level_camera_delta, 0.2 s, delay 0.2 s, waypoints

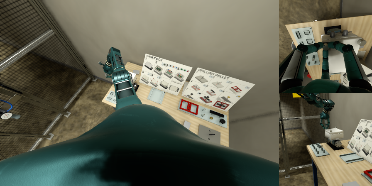R -233 675 508, -2 100 8, 86 -3 52, 14, tips 0 -15 152, 14 8 152, -12 7 151. Base. Camera 853, 0 89 45, 100 0 0

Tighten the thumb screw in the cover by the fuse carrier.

R500499501491561500486t500511495i485492491m514492492 B500500499
